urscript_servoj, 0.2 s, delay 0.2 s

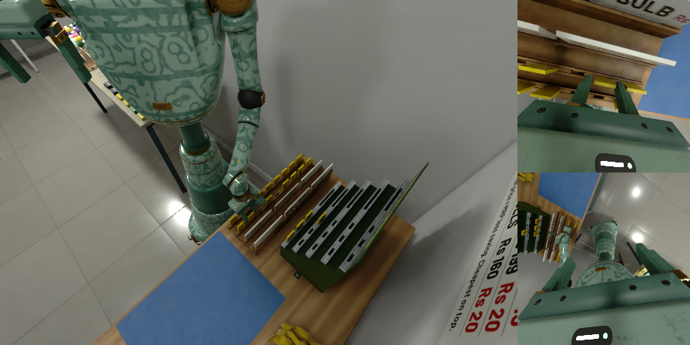R joints 122 25 -93 106 -96 112 -136, 342 -65 714, 0 0 -100, 0 -100 0, 110. L joints -1 7 -16 66 11 -68 86, 319 261 78, 16 18 -97, 74 -67 0, 43. Torso joints 712. Base. Camera 728 337 959, -57 -4 -82, -3 100 -3
servoj([2.1282, 0.4286, -1.6267, 1.8498, -1.6748, 1.9575, -2.3658]) # right
rq_move(0) # right
servoj([-0.0130, 0.1231, -0.2708, 1.1597, 0.1975, -1.1835, 1.5035]) # left
rq_move(156) # left
set_torso([0.712])
set_base([0.000, 0.000, 0.0000])

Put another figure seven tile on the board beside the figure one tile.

servoj([-0.0089, 0.1221, -0.2712, 1.1530, 0.1968, -1.1809, 1.5029]) # left
rq_move(249) # left
set_base([0.000, 0.000, -0.0003])
